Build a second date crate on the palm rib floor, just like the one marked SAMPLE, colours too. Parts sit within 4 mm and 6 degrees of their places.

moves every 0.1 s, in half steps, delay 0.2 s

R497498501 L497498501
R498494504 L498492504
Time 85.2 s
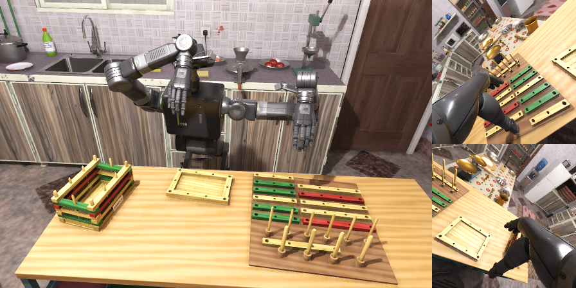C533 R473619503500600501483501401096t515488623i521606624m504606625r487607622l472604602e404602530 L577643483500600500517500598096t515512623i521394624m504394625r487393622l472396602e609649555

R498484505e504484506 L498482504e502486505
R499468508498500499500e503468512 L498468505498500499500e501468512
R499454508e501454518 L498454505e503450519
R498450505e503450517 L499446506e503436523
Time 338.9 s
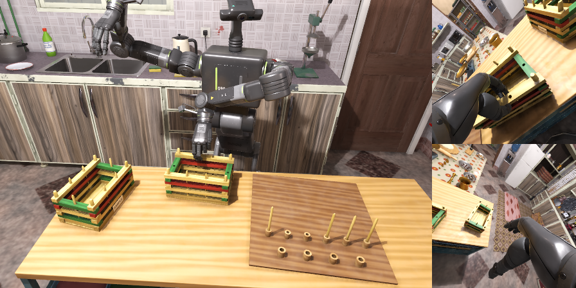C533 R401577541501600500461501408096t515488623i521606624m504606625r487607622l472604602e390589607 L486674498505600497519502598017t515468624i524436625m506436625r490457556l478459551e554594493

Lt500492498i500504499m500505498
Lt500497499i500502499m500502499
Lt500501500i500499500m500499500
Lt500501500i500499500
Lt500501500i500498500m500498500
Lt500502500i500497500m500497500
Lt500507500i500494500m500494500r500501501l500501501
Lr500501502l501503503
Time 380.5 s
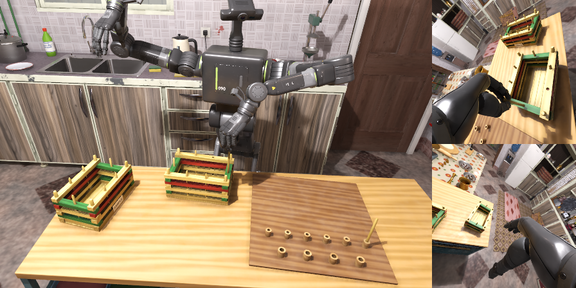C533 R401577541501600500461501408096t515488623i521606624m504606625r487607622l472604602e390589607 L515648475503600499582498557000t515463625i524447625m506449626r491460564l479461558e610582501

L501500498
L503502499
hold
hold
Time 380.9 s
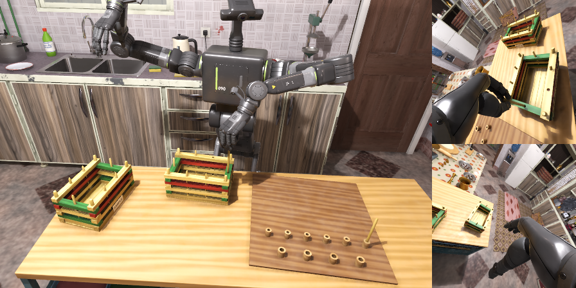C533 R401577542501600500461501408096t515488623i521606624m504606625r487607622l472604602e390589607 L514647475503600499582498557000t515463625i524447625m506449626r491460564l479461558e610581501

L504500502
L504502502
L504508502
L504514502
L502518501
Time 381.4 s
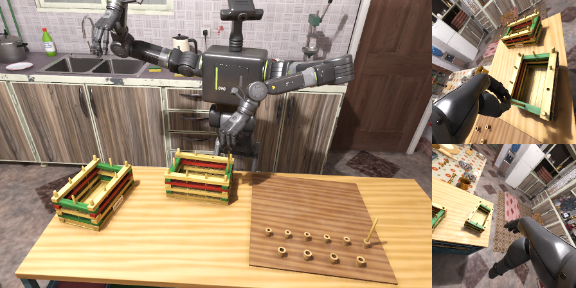C533 R401577542501600500461501408096t515488623i521606624m504606625r487607622l472604602e390589607 L515647475503600499582498557000t515463625i524447625m506449626r491460564l479461558e610582501

L502518501503500499500
L503512499
L503504499
hold
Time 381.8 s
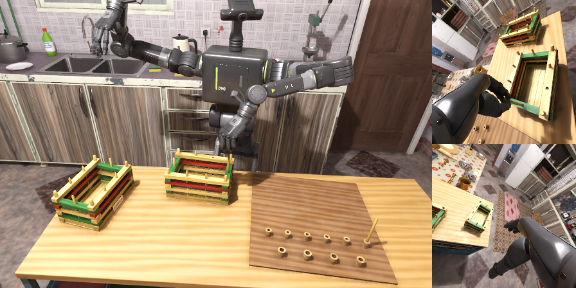C533 R401577542501600500461501408096t515488623i521606624m504606625r487607622l472604602e390589607 L515650475504600500582497557000t515463625i524447625m506449626r491460564l479461558e610583500

hold
L502488501
L504480502
hold
L503492499
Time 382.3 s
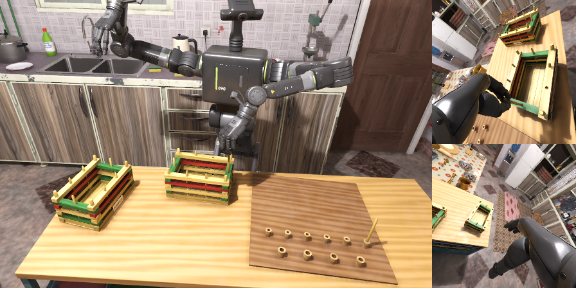C533 R401577542501600500461501408096t515488623i521606624m504606625r487607622l472604602e390589607 L515651475504600500582497557000t515463625i524447625m506449626r491460564l479461558e609583500

L503498499
hold
hold
L502490501
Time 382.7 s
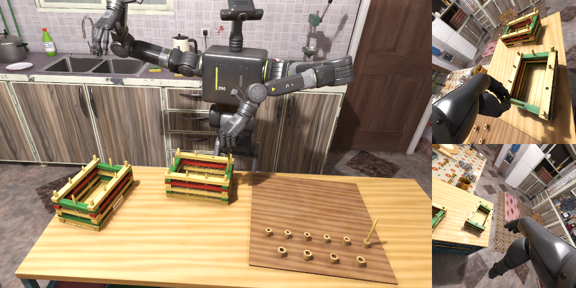C533 R401577542501600500461501408096t515488623i521606624m504606625r487607622l472604602e390589607 L515649475504600500582497557000t515463625i524447625m506449626r491460564l479461558e610583500

L502482501
hold
L503498499
hold
hold
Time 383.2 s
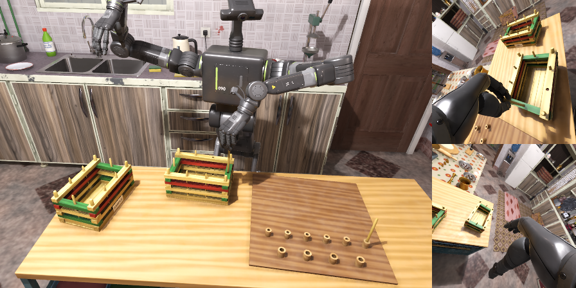C533 R401577542501600500461501408096t515488623i521606624m504606625r487607622l472604602e390589607 L515646475504600500582497557000t515463625i524447625m506449626r491460564l479461558e610582501

hold
L503502499
L502504496
L501510498
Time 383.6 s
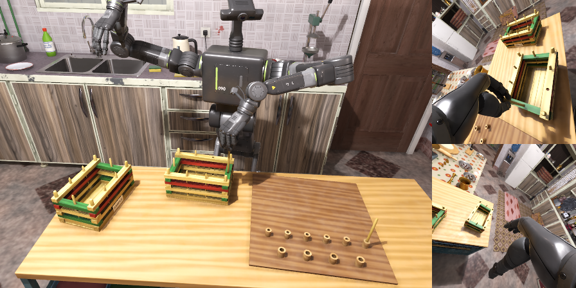C533 R401577541501600500461501408096t515488623i521606624m504606625r487607622l472604602e390589607 L515647475504600500582497557000t515463625i524447625m506449626r491460564l479461558e610582501

L503514499497500501500
L503516503
L505514504496500500500e500500500
L503510503e497494501
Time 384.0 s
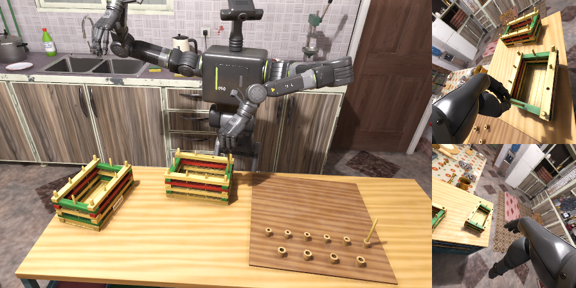C533 R401577541501600500461501408096t515488623i521606624m504606625r487607622l472604602e390589607 L514649475504600499582497557000t515463625i524447625m506449626r491460564l479461558e610583500

Le500498500
hold
hold
hold
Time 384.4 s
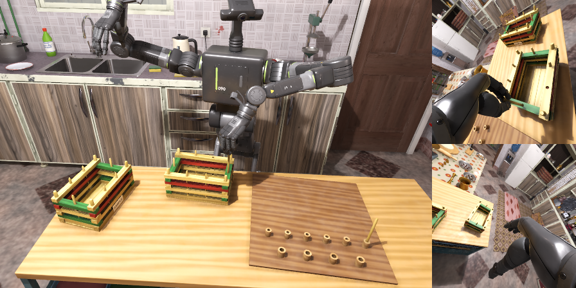C533 R401577542501600500461501408096t515488623i521606624m504606625r487607622l472604602e390589607 L514651475504600498582498557000t515463625i524447625m506449626r491460564l479461558e609583500

L504490502
L504482502
L502482501
hold
hold
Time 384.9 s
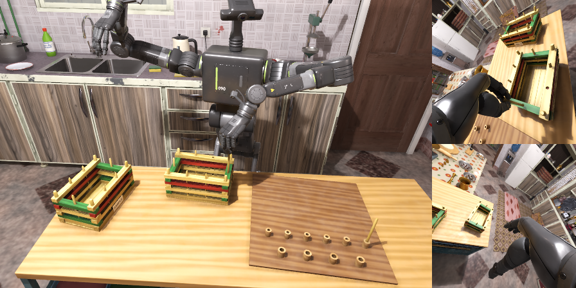C533 R401577541501600500461501408096t515488623i521606624m504606625r487607622l472604602e390589607 L515650475504600498582498557000t515463625i524447625m506449626r491460564l479461558e610582500

hold
L503490499502500501500
L501482498504500502500
hold
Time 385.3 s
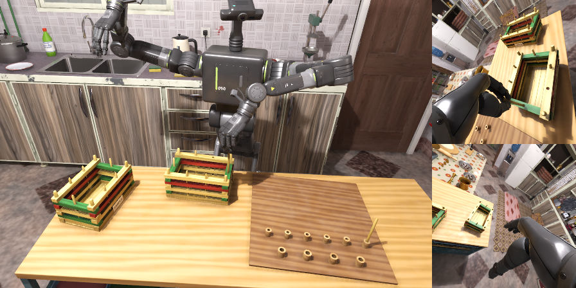C533 R401577542501600500461501408096t515488623i521606624m504606625r487607622l472604602e390589607 L515649475504600498582498557000t515463625i524447625m506449626r491460564l479461558e610582500

L503498499
hold
hold
hold
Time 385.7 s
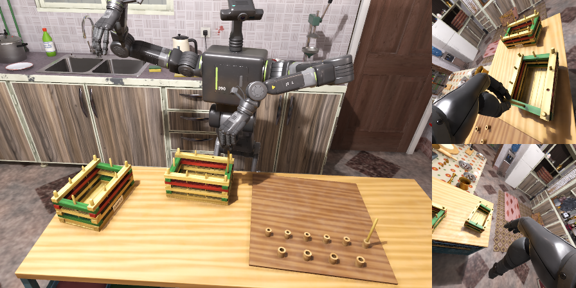C533 R401577542501600500461501408096t515488623i521606624m504606625r487607622l472604602e390589607 L514647475503600499582498557000t515463625i524447625m506449626r491460564l479461558e610582501

L504500502
L504502502
L504508502
L504514500
L503518499
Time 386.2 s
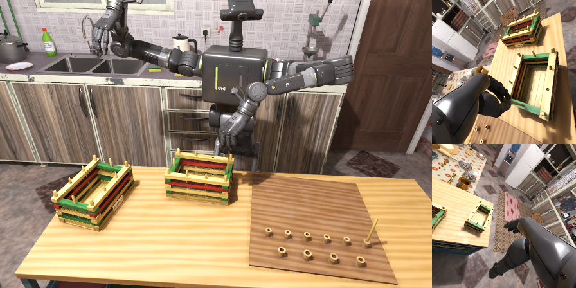C533 R401577542501600500461501408096t515488623i521606624m504606625r487607622l472604602e390589607 L515647475503600499582498557000t515463625i524447625m506449626r491460564l479461558e610582501

L503518499
L503510499
hold
hold
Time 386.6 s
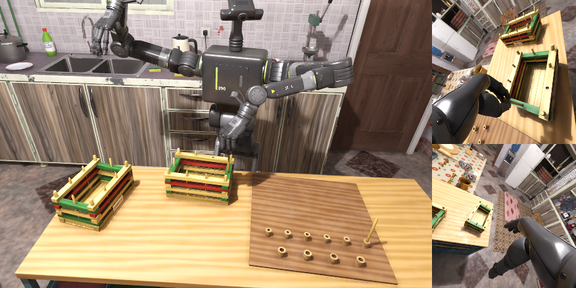C533 R401577541501600500461501408096t515488623i521606624m504606625r487607622l472604602e390589607 L515651475503600499582498557000t515463625i524447625m506449626r491460564l479461558e610584500

L502520501e493502497
L502540501
L502552501
L503548499
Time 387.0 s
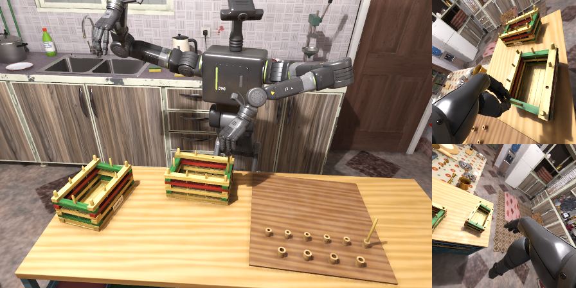C533 R401577542501600500461501408096t515488623i521606624m504606625r487607622l472604602e390589607 L515654475504600499582498557000t515463625i524447625m506449626r491460564l479461558e610584500

L503546499
L502536501
L502528501
L502526501
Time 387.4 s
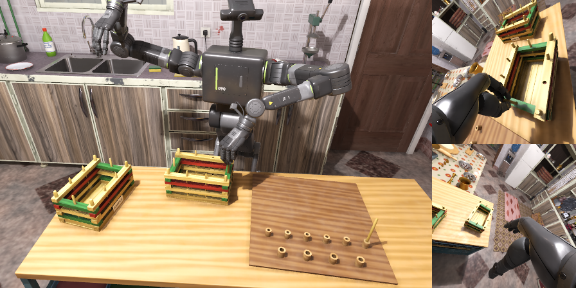C533 R401577541501600500461501408096t515488623i521606624m504606625r487607622l472604602e390589607 L515664475504600499582497557000t515463625i524447625m506449626r491460564l479461558e608589498

L502524501
L502522501
hold
hold
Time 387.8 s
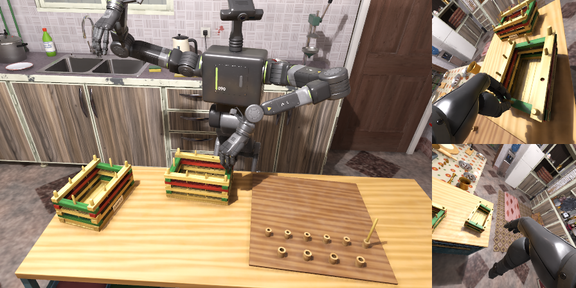C533 R401577542501600500461501408096t515488623i521606624m504606625r487607622l472604602e390589607 L515669475504600499582498557000t515463625i524447625m506449626r491460564l479461558e608593496

L504500500
hold
hold
L502500501
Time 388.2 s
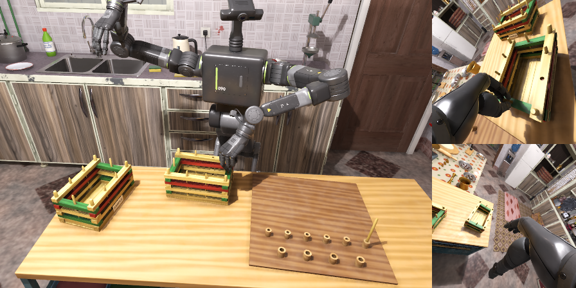C533 R401577542501600500461501408096t515488623i521606624m504606625r487607622l472604602e390589607 L515670475503600499582498557000t515463625i524447625m506450626r491460564l479461558e607594496

Li500501500
Lt500499500i500501500
Lt500501500i500499500m500499500
Lt500502500i500498500m500498500
Lt500502500i500497500m500497500
Lt500503500i500497500m500497500
Lt500505500i500494500m500493500
Lt500510500i500489500m500486500r500500501l500500501
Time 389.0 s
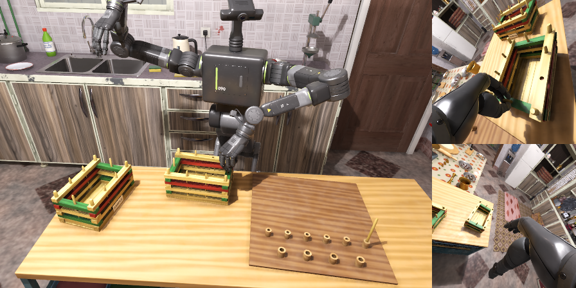C533 R401577542501600500461501408096t515488623i521606624m504606625r487607622l472604602e390589607 L515670475503600499582498557003t515465625i524445625m506448625r491460564l479461558e607594496

Lt500507500
Lr500500501l500500501
Lt500500499
Lr499500501
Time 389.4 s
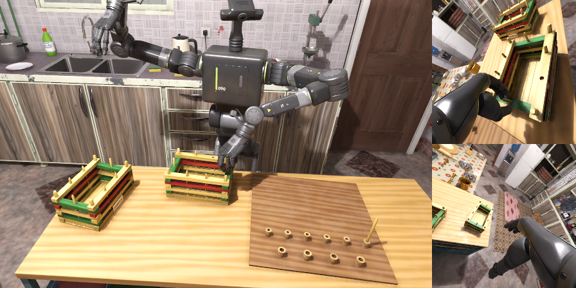C533 R401577542501600500461501408096t515488623i521606624m504606625r487607622l472604602e390589607 L515670475503600499582498557023t515473625i524435625m506435625r491460565l479461559e607594496

L502496501
L502480501i499500500e498482504
L502460501
L502444501
L502442501
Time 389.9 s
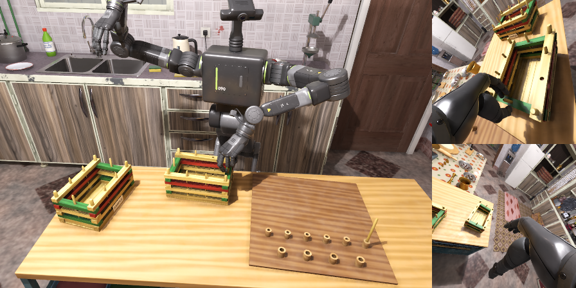C533 R401577541501600500461501408096t515488623i521606624m504606625r487607622l472604602e390589607 L515669475503600499582498557025t515473624i524433625m506433625r490460566l479461559e607593496

L502460501
hold
L504498500
hold
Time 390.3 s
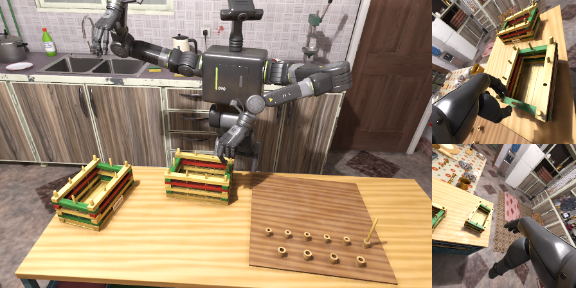C533 R401577542501600500461501408096t515488623i521606624m504606625r487607622l472604602e390589607 L514659475503600499582498557025t515473624i523433625m506433625r490460566l479461559e609587498

L503498499
L514498493502496501500
L532498481502490501500
L562500464500482500500e541500520
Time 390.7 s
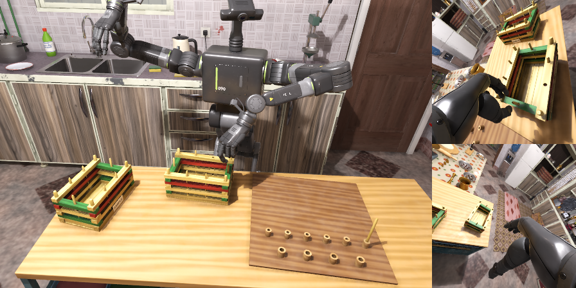C533 R401577541501600500461501408096t515488623i521606624m504606625r487607622l472604602e390589607 L515659475503600499582498557025t515473624i523433625m506433625r490460566l479461559e609587498

L591500448500476500500
L608500439499472502500
L615500433499468502500
L615500433500468500500e561516540
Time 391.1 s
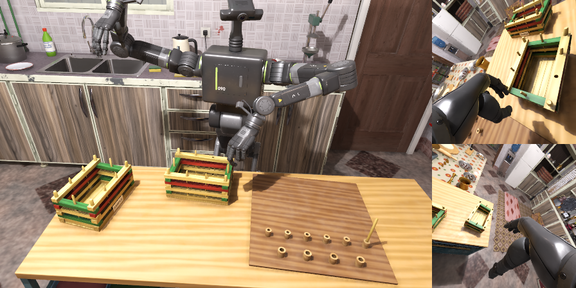C533 R401577541501600500461501408096t515488623i521606624m504606625r487607622l472604602e390589607 L525659469503600500576498565025t515473624i523433625m506433625r490460566l479461559e617588502

L616500431500468500500e551514538
L613500432500468500500e544514535
L613500432498466499500e540516533
L613500432498468499500e530514526
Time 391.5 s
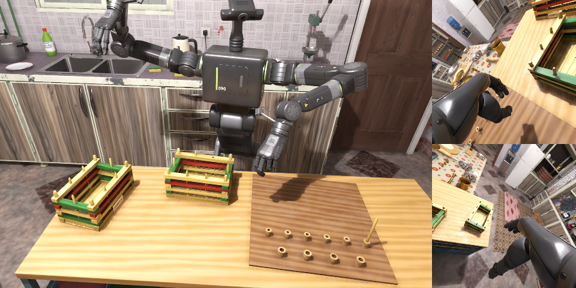C533 R401577542501600500461501408096t515488623i521606624m504606625r487607622l472604602e390589607 L548659455502600501559498580025t515473624i523433625m506433625r490460566l479461559e630592510

L614500430497468501500e527522523
L614500430499468502500e520524515
L613502432500468500500
L611500433500468500500
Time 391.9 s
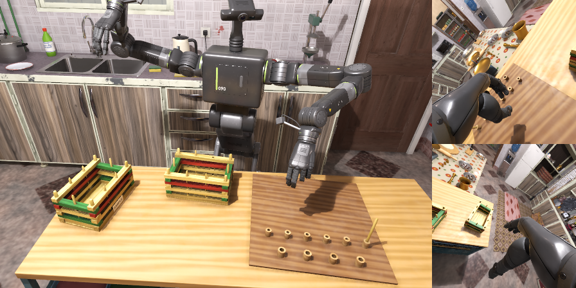C533 R401577542501600500461501408096t515488623i521606624m504606625r487607622l472604602e390589607 L571659441501600500540499592025t515473624i523433625m506433625r490460566l479461559e637595516

L614498430498468499500
L616496431498468499500
L612498434498468499500
L612500434499468502500e479500478
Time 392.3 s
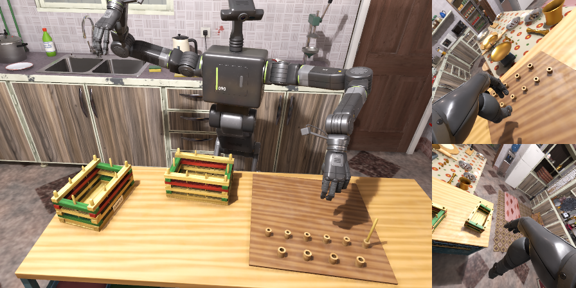C533 R401577541501600500461501408096t515488623i521606624m504606625r487607622l472604602e390589607 L594660427500600501518499598025t515473624i523433625m506433625r490460566l479461559e639599517

L608500434499468502500
L594500441498472499500
L570508456498480499500
L542508475498488499500
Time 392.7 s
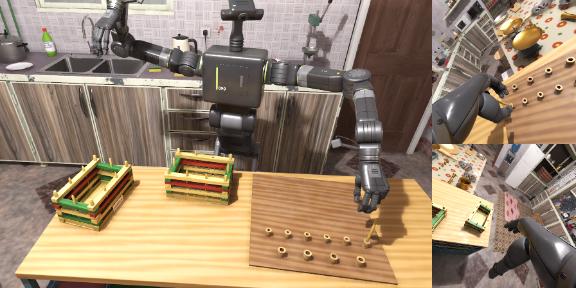C533 R401576541500600500461501408096t515488623i521606624m504606625r487607622l472604602e390589607 L617660413499600501496499600025t515473624i523433625m506433625r490460566l479461559e635600513

L517502490
hold
hold
L499498502
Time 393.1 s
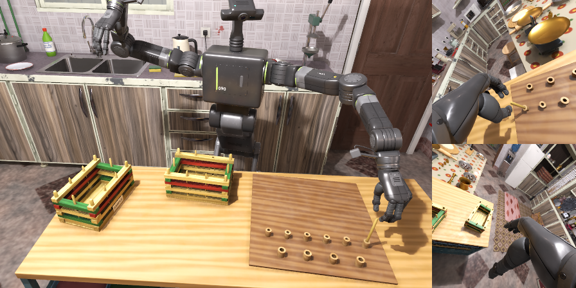C533 R401577541501600501461501408096t515488623i521606624m504606625r487607622l472604602e390589607 L628661407499600501485499599025t515473624i523433625m506433625r490460566l479461559e630602509

hold
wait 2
L497498501
hold
hold
